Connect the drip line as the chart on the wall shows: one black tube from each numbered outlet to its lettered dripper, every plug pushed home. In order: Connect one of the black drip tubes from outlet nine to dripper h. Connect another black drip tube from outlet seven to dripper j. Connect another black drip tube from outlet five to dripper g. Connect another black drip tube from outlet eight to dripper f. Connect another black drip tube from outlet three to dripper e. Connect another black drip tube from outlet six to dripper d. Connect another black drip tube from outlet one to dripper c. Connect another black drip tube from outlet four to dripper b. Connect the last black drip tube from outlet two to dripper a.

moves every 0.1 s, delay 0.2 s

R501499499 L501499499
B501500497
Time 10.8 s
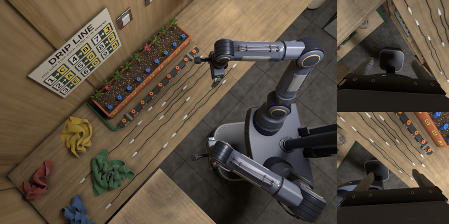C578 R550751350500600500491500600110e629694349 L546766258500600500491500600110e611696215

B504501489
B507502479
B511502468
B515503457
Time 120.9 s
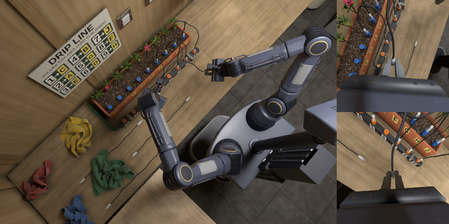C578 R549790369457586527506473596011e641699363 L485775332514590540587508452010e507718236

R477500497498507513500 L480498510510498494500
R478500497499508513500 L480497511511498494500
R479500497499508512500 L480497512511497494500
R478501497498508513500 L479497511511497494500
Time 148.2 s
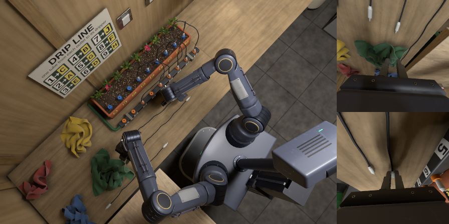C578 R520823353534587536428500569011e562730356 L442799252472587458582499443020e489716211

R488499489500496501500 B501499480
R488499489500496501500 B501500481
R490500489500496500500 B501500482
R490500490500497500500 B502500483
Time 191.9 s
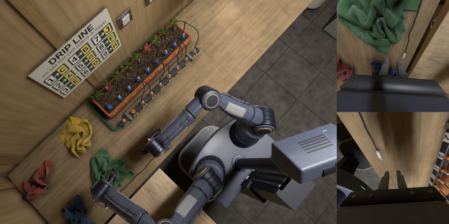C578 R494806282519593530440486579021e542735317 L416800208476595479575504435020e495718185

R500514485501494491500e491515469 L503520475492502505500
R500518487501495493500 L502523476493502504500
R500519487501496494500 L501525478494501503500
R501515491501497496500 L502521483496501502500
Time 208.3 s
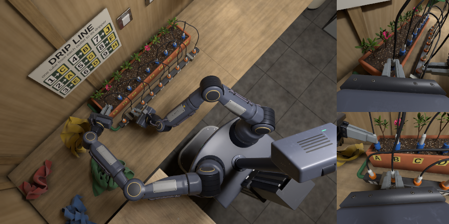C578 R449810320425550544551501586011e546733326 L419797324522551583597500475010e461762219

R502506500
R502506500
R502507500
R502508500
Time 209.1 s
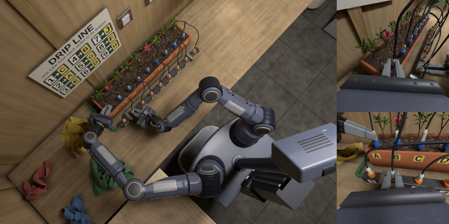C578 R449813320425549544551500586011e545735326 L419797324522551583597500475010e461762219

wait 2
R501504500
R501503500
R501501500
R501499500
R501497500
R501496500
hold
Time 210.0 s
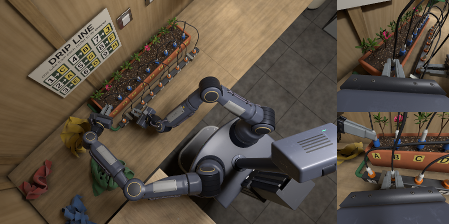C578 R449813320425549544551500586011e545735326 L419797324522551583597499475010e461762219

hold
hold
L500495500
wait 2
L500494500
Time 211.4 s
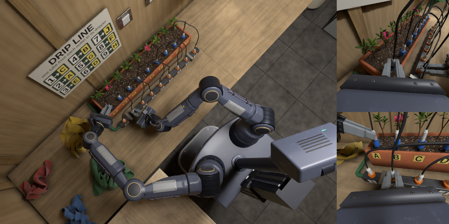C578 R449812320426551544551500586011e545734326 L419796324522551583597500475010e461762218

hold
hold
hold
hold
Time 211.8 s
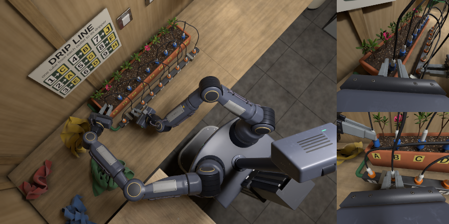C578 R449812320425550544551501586011e545734326 L419796324522550584597500475024e461762219

hold
hold
R502500500
hold
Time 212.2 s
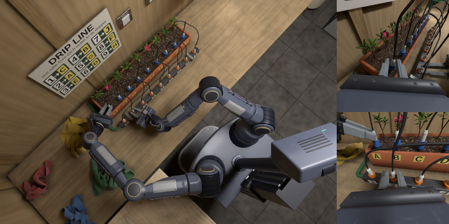C578 R449812320425550544551501586021e545734326 L419796324522550584597500475020e461762219

hold
R507497497 L499497493
R514494492 L497494485
R524489487e508488502 L496489474
R531487484 L497485466
R532485486 L497481463
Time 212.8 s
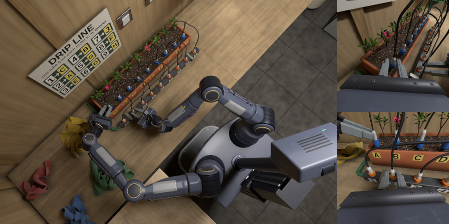C578 R451812319425550544551501586021e546733326 L418796321522550584597500475020e462762217

R529484487500500500540 L498478464500500500540
R525483490500500500540 L500477466500500500540
R523483492500500500540 L503477467500500500540e508491479
R522482492500500500540 L504477467500500500540
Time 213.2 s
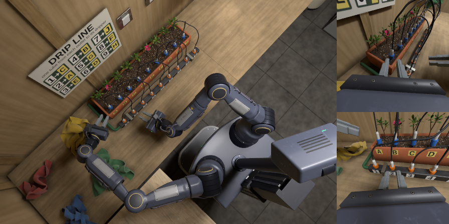C578 R463806313425550544551501586021e551725326 L416789306521550584597500475020e464757207

R523481490500500500540 L503477465500500500528
R523480490501500500534 L503477465
R522482490 L502479467
R518484492 L502482473
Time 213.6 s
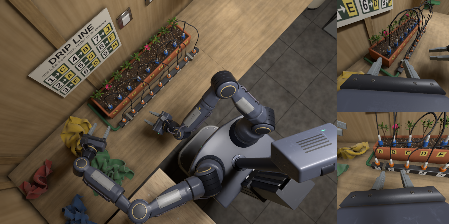C578 R472798309425550543550501586050e558718326 L416779292521550584597500476060e468752197

R513489495 L502488482
R507495498 L502494491
hold
hold
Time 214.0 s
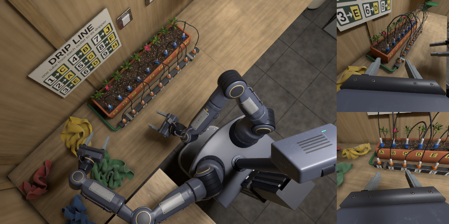C578 R479792305425549544550500586070e563713325 L417773281521550584597500475070e472748192

R501499500
hold
hold
hold
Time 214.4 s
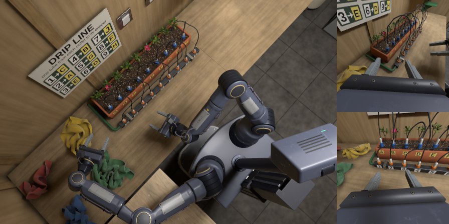C578 R480792305425550544551500586070e563713325 L417772280521550584597500475070e472748191

hold
hold
hold
hold
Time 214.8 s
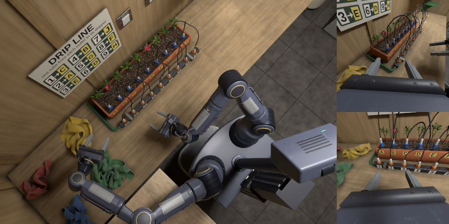C578 R480792305425550544550500586070e563712325 L417772280521550584597500475070e472748191

done
